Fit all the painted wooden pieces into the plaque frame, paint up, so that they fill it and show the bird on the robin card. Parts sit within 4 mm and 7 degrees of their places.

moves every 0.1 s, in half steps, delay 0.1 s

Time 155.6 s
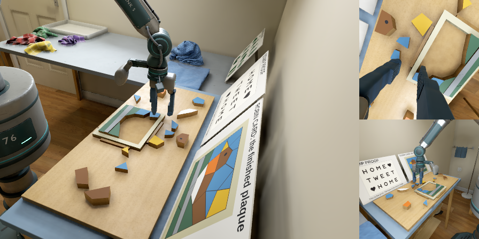C534 R490622430500600500404500529042e424490423

R510498486500584498500
R510498488500586498500
R510496488500586498500
R512498488502584500500
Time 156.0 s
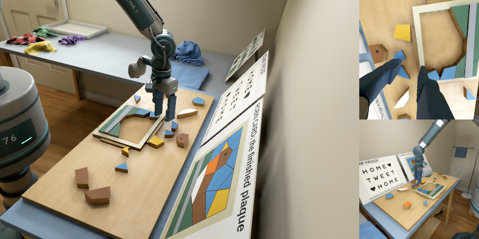C534 R493622428500600499433500574042e425491421

R512498486502584500500
R512498486500584500500
R512498486500584498500
R512496486500586498500
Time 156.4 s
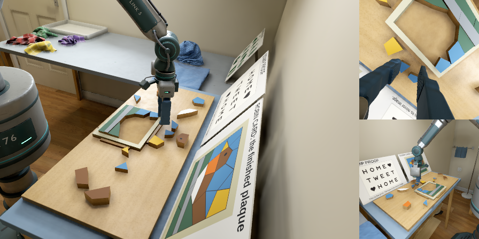C534 R496623424499600500497500600042e427493420

R512496486500586498500
R512496486500584500500
R512498488500584500500
R510498488500586498500
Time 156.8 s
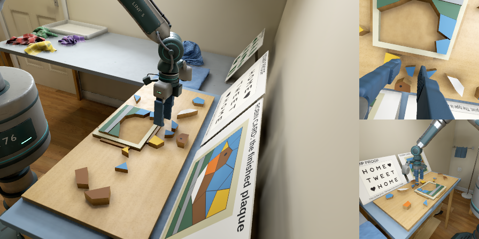C534 R499622422500600500556500583042e428495418

R510498486500586498500
R512496486500584498500
R512498486500584500500
R512498488500584500500
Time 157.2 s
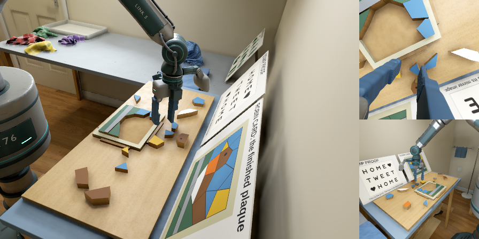C534 R502623419500600500594500534042e430496417

R512498488500580498500
R508498489500576498500
R508498489500570500500
R507496491500562500500
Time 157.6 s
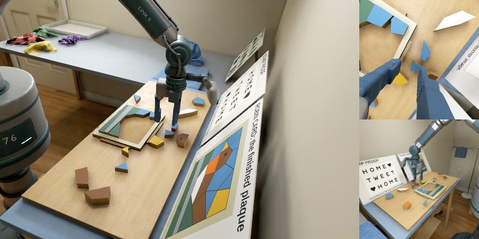C534 R505623417500600500597500477042e431498415

R505496493500552500500
R503496495498544498500
R503496493498534500500
R503498495500524500500
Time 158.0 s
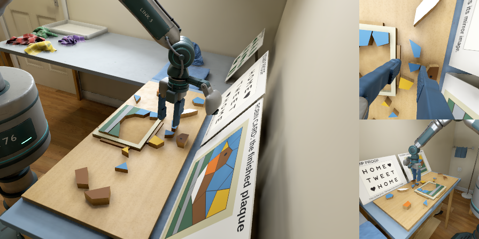C534 R507623415500600500582500443042e432499415

R501506496500516500500
R500516498500510500500
R500522500
R500524502500502498500
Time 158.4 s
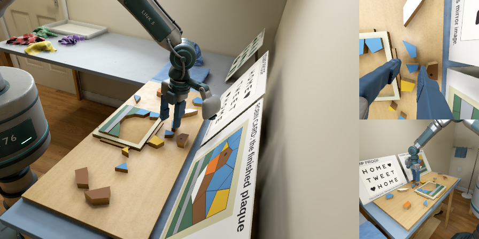C534 R507625415500600500576500435042e433500415

R498516500
hold
hold
hold
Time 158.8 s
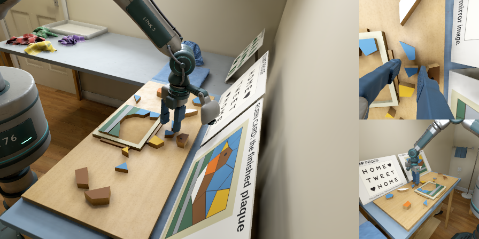C534 R508629415500600500575500434042e434502415

R498498500
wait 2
R496500499500498500500
R496504499502496502500
R496508499
R498508498500498500500
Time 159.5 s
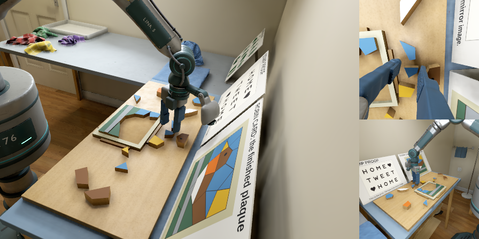C534 R507629415500600500576500435042e435503414

R498506498
R496508499
R496510499
R496510501
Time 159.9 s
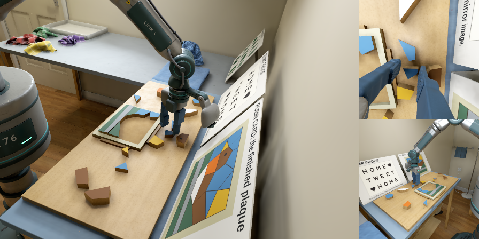C534 R507632414500600500577500436042e436505414

R496508501
R496508501
R498508498
R498506500
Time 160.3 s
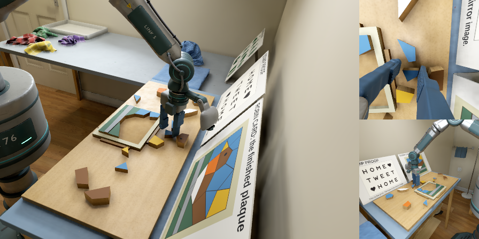C534 R507635415499600500577500436042e436506414

R498506500
hold
hold
R498496498500500500491
